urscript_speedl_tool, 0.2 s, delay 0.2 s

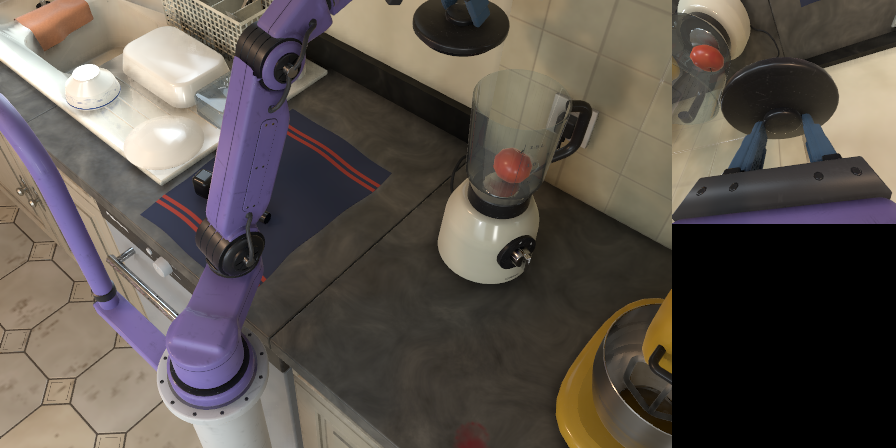R 185 558 904, 38 87 33, -65 0 76, 50. Camera 971, -2 76 65, 100 2 0

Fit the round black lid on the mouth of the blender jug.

speedl(in_tool([0.042, -0.224, -0.015, 0.13, 0.02, 0.19]), a=5)
rq_move(145)
